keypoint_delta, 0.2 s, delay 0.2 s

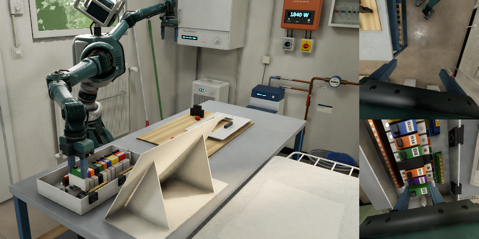R -315 546 975, -1 100 0, 84 0 -54, 44. L -59 232 2166, 0 100 0, -70 0 72, 110. Base. Camera 624, 1 34 94, 100 -4 0

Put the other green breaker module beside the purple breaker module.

R500505500510499493490499506 L500500500
